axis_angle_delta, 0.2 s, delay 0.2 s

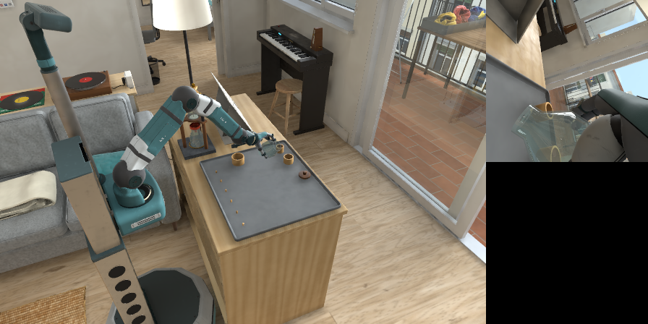R 740 94 99, 44 -25 -86, 80 54 25, 76, tips 15 2 124, 21 94 126, 4 93 125. Base. Camera -37 -1041 1094, 38 69 -62, 86 -51 -4

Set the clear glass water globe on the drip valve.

position: -1.2 0.2 1.5; rotation: -0.71 -0.46 0.54 11.9; gripper: 6.2; thumb: 0.0 2.2 0.0; index: -0.1 -1.4 0.1; middle: 0.0 -0.9 -0.1
base: 0.0 0.0 0.0
